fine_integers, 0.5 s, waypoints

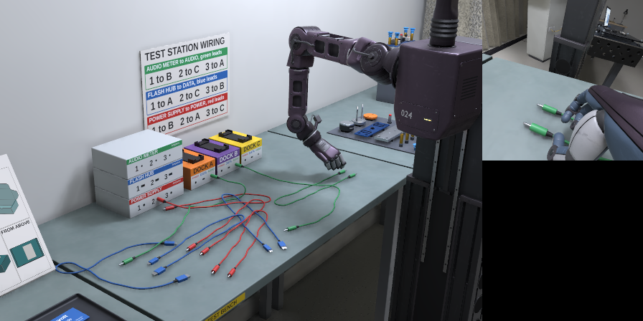R -31 -387 881, -45 -1 -89, -3 100 0, 8, tips 14 25 90, 15 54 92, 6 37 62, -9 34 56, -18 33 49. Base. Camera 1411 846 1642, -60 -71 -37, -77 64 1
-3097,-38714,88081,355,-26705,37,810,1443,2462,9021,1491,5409,9151,557,3655,6212,-868,3388,5550,-1817,3322,4938,0,0,0

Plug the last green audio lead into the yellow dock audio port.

-4411,-38144,84679,1003,-26651,221,826,1451,2441,9024,1491,5416,9147,557,3657,6222,-873,3319,5523,-1795,3323,4949,16,8,2
